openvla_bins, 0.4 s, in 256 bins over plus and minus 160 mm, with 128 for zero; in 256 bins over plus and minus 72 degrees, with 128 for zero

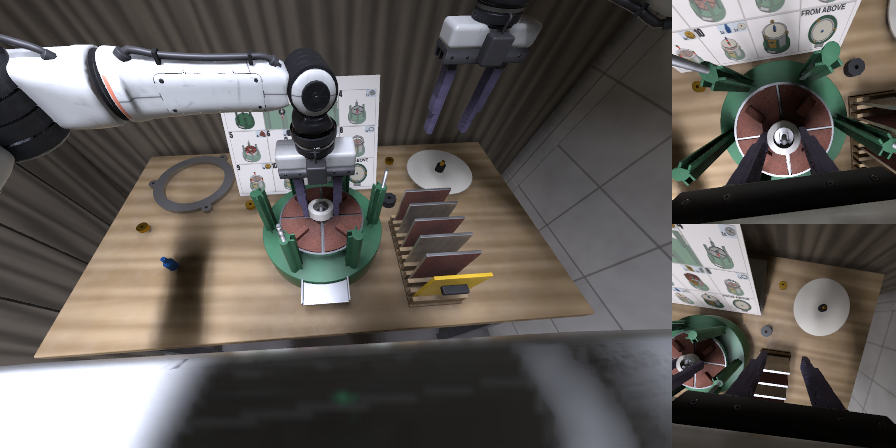R 228 -203 461, 0 56 83, 100 -6 4, 62. L -33 -34 499, 0 56 83, 100 -6 4, 56. Base. Head -3 56. Camera 526, 0 -56 -83

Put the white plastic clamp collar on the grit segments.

128 128 128 128 128 128 123 127 131 132 128 128 128 89 128 128 128 128 128
